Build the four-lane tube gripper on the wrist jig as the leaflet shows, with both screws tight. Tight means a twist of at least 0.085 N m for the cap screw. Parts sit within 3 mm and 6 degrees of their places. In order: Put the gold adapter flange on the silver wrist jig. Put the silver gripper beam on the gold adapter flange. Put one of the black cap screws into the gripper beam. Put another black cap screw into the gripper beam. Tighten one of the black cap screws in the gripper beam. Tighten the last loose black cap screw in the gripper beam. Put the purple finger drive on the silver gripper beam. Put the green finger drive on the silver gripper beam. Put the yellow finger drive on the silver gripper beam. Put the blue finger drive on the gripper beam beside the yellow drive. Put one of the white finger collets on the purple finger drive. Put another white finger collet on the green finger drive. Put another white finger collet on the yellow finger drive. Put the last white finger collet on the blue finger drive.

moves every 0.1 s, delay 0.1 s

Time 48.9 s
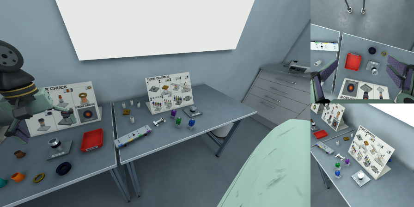C535 R411572311500600500421500439120e410550229 E463535

hold
B501499499
B502495498
B504490495
B506485493
B509480490
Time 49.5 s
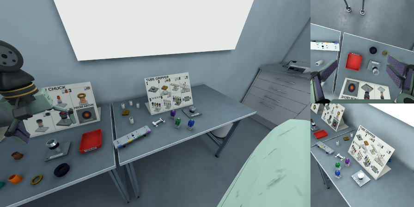C534 R411572311500600500421500439120e410550231 E463535

B511475488
B513471486
B514467485
B515464483
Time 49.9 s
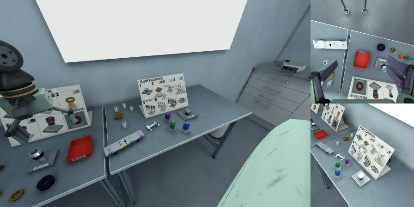C535 R411572311500600500421500439120e410550229 E463535

B516462481
B517460480
B518457479
B519455479
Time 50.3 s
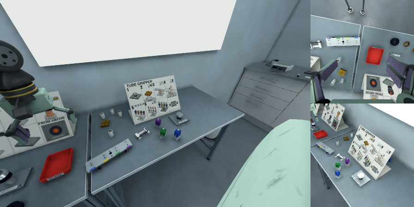C534 R411572311500600500421500439120e412550233 E463535

B519456479
B519456479
B518457479
B517458480
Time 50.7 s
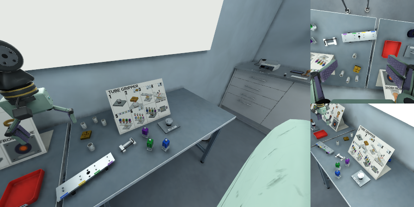C535 R411572311500600500421500439120e410549229 E463535

B517459480
B516462482
B515464483
B513468485
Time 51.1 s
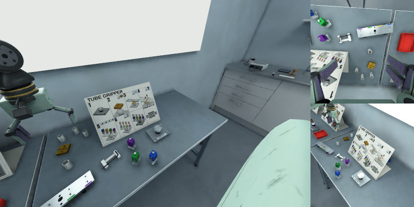C535 R411572311500600500421500439120e411549232 E463535

B512472486
B510477489
B509481491
B506486493
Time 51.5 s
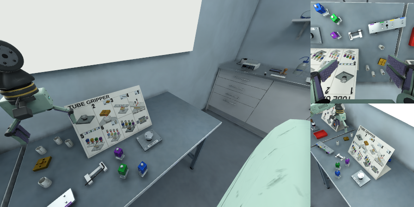C535 R411572311500600500421500439120e410549229 E463535

B504491495
B502496498
hold
hold
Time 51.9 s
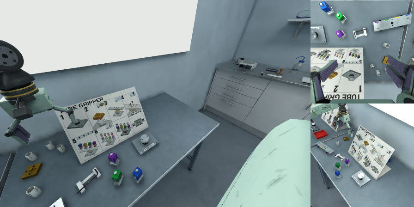C535 R411572311500600500421500439120e410549229 E463535

hold
hold
E501500
E514508
E541522
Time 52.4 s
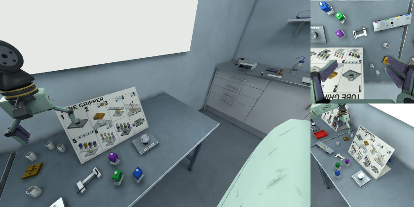C535 R411572311500600500421500439120e410550229 E463535

E570538
E588547
E583545
E557531
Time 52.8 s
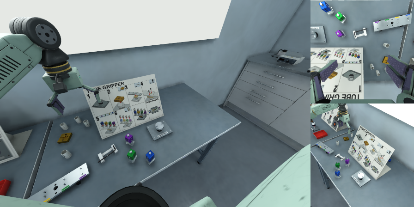C542 R433569331500600500409500459120e413547252 E477542

hold
hold
hold
hold
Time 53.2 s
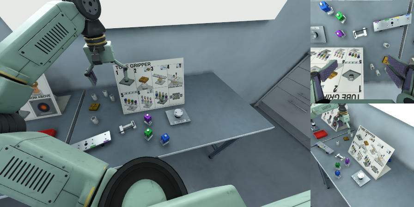C548 R454567344500600500403500477120e419545271 E488548

hold
hold
R506505503503500501500e501494495
R513510507506500501500e502490492
R520516511508500502500
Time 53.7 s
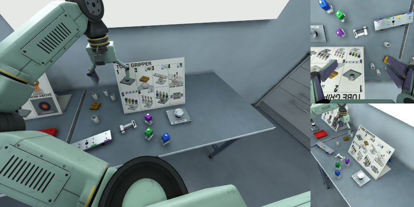C548 R457569346499600504403500478120e420542270 E488548

R525520515511500502500
R528523517513500502500
R528523517513500502500
R528523516513500502500e499511510
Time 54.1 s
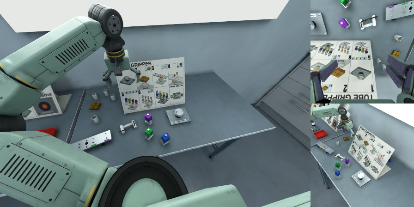C548 R467577352496598518403500478120e419544271 E488548

R529524517513500502500
R529524517513500502500
R528523517513500503500
R528522516513500503500
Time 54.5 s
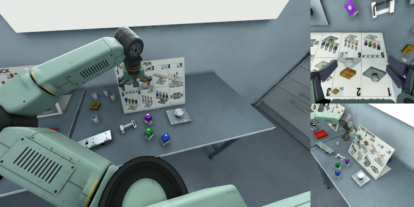C548 R479587359492593536403500477120e419548276 E488548

R527521515513501502500
R525519514511501502500
R521516512509500501500
R516511509507500501500
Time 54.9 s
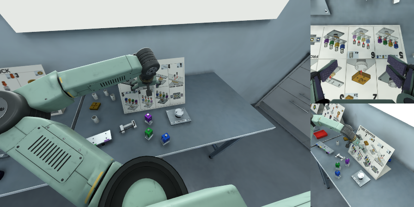C548 R489596366488585551402500478120e422548283 E488548

R510508506505500501500
R505504503
R502501501501500500500
R500500500
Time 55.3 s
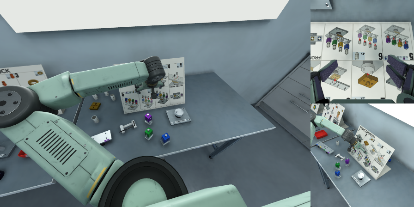C548 R493598368487582556403500478120e424549287 E488548

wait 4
R499500500
hold
hold
hold
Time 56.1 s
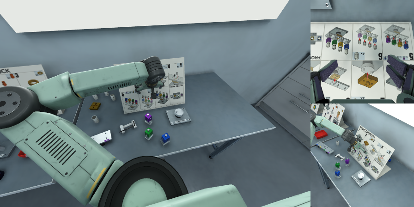C548 R493599368487582556403500478120e424549287 E488548

R490499495498498499460e495505493
R479499489496495498500
R467498484493492497500
R461498481491490496500
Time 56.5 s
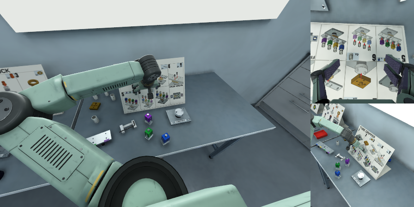C548 R487598365486584552404501473107e422550283 E488548

R457498480490489495500
R457499481489489495500
R460499483489489495500
R461499484489489496500
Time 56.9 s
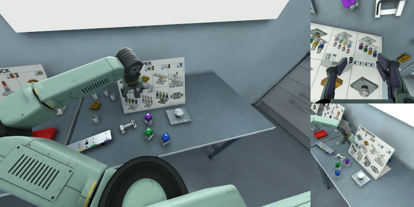C548 R469597356486592537409503458080e417551270 E488548

R462500486490489496500
R464500488490489496500
R466500489490488496500
R466500490491488496500
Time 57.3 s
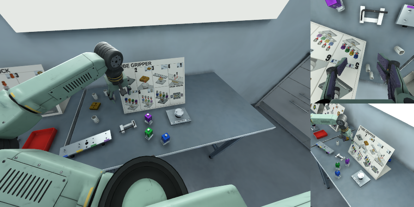C548 R454597350488597521418502443080e414552263 E488548

R467501494494487496500
R465501497496485496500
R465501501497484497500
R465502504497484497500
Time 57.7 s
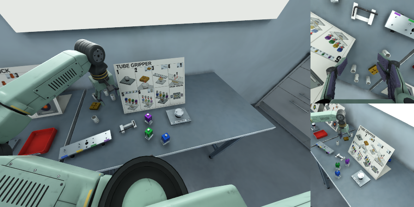C548 R439597348492599510431502428080e414553259 E488548

R464503509497484497500
R465504511498485497500
R465504513498485497500
R467504513498484497500
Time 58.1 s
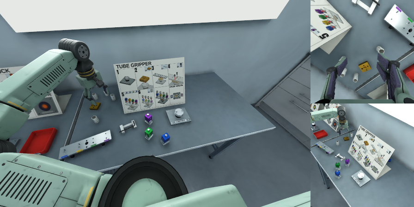C548 R424599351495600505449502414080e414554260 E488548

R469505514498484497500
R470507515498484497500
R472513515499485498500
R475520514499487500500
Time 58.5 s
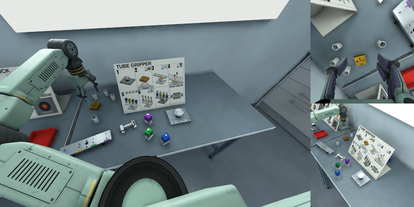C548 R411601357501600501471501404080e414555267 E488548

R479526514500489501500
R483527513501491501500
R488522510501493501500
R493515506501495501500
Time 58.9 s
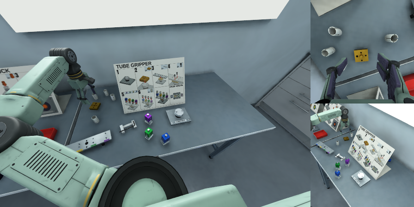C548 R402612362501600500486500401080e415560273 E488548

R497508503
R499503501
hold
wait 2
R499503499500499500500
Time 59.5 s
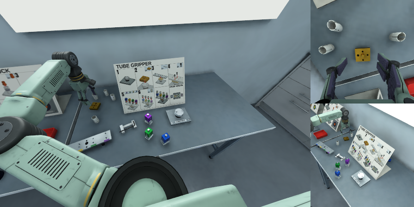C548 R401615364500600501489501401080e415562274 E488548

R498507499
R497512499499498500500
R497515499499497500500
R498516499500497500500
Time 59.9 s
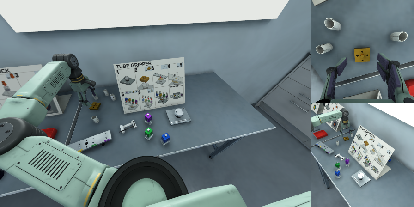C548 R400617363500600500491500400080e415564274 E488548

R498516499500498500500
R499517499
R500516500500499500500
R500514500
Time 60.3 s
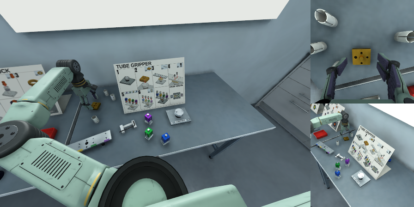C548 R399624363500600500494500400080e414567274 E488548

R500512500
R501509500
R500506500
R500503500
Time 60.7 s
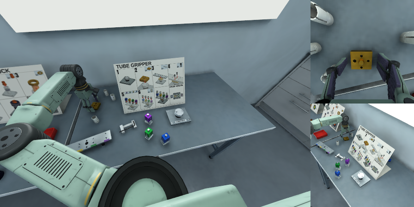C548 R399630363500600500495500400080e414570274 E488548

hold
hold
hold
R500499500500500500464
hold
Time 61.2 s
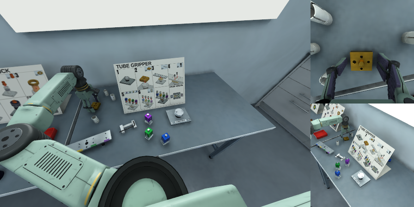C548 R399630363500600500495500400080e414570274 E488548

hold
hold
hold
hold
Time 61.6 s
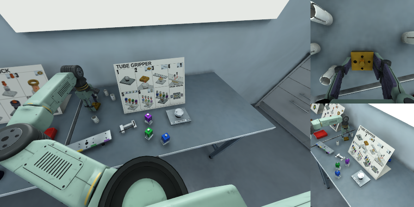C548 R399630363500600500495500400056e414570274 E488548

hold
hold
hold
hold
R500490500500499500500
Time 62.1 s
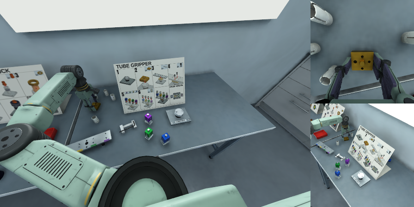C548 R399630363500600500495500400055e414570274 E488548

R501478499
R502466496500498500500
R504462493500496500500
R509464489500491500500
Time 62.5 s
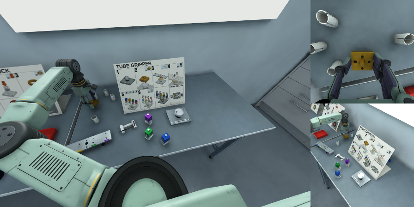C548 R400620362500600500497500400055e414566273 E488548

R515472485500486500500
R522478481500483500500
R528480478500482500500
R534482476500482499500e497490477
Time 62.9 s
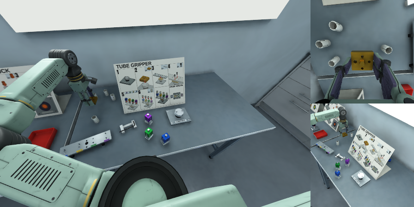C548 R408609355499600501518501402055e414558266 E488548

R537485476499483499500
R538489478499483499500
R539492480499483499500
R539494483500483499500
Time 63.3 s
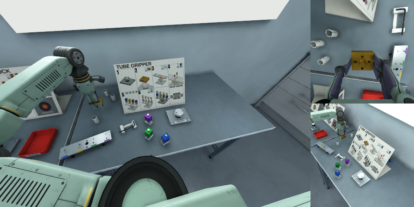C548 R425603345499600500545501411055e413553256 E488548

R538496486500484499500
R538497488500484499500
R542497490500484499500
R544497492500484499500
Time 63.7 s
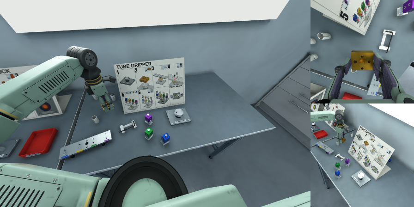C548 R442602339499600501565501424055e414548253 E488548

R546497493499484500500
R547498494499484499500e504494515
R547498495500484499500e502502519
R547499496500485499500e504501521
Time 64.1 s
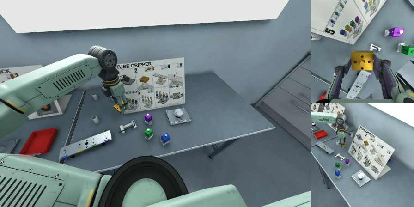C548 R462601337499600500581501442055e416545259 E488548

R548499496500484500500e505504527
R547499496500484500500
R547499497500484499500e508501531
R546499497500484499500e509503535
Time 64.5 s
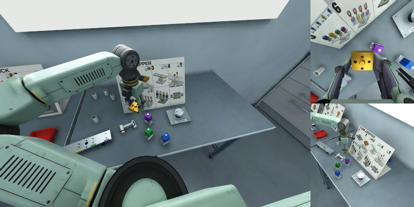C548 R480600336499600500592501460055e419544268 E488548

R545499498500485499500e513499534
R547500498500485500500e516502538
R546502499500485500500
R547503500500485499500e522501539
